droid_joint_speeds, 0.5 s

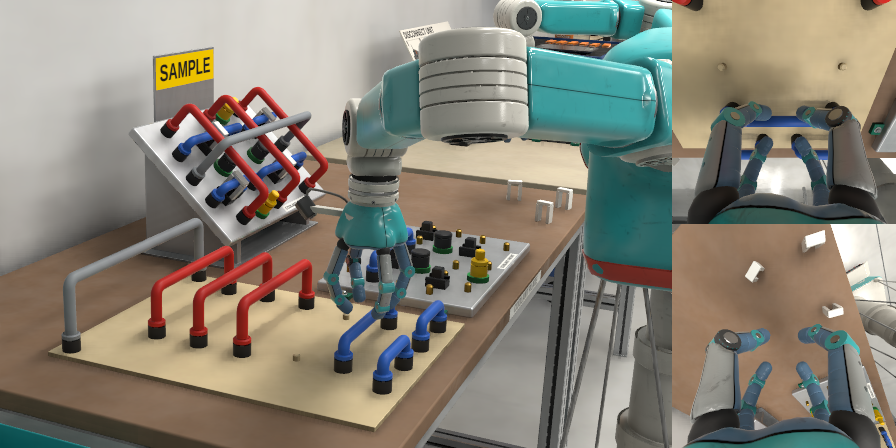R joints 56 92 -47 120 100 -91 -60, 372 -400 145, 0 0 -100, -23 97 0, 45, tips 0 -29 123, 29 0 123, 0 30 123, -30 0 123. L joints 74 89 -82 130 -91 73 13, 344 347 59, 0 0 -100, 71 -70 0, 41, tips 0 27 123, 27 0 123, 0 -28 123, -28 0 123. Torso joints 434. Base. Camera -67 1396 477, 38 -88 -27, -91 -41 3

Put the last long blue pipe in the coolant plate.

[0.00, 0.00, 0.00, 0.00, 0.00, 0.00, 0.00, 0.64, 0.000, 0.000, 0.000, 0.000, 0.000, 0.000, 0.000, 0.000, 0.000, 0.000, 0.000, 0.000, -0.04, -0.03, -0.02, -0.02, -0.06, -0.04, 0.01, 0.67, 0.000, 0.000, 0.000, 0.000, 0.000, 0.000, 0.000, 0.000, 0.000, 0.000, 0.000, 0.000, 0.000, 0.000, 0.000, 0.000]
